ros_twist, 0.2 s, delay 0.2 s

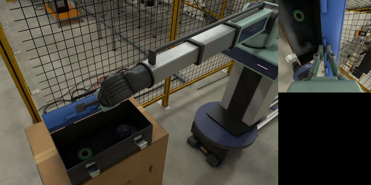R 894 -49 853, 0 -64 -77, 1 -77 64, 8. Camera 1085 500 1394, -42 -63 -65, -83 55 0

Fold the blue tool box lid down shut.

twist: {linear: {x: 0.002, y: 0.057, z: -0.066}, angular: {x: -0.41, y: -0.01, z: -0.04}}
gripper: {position: 0.000}
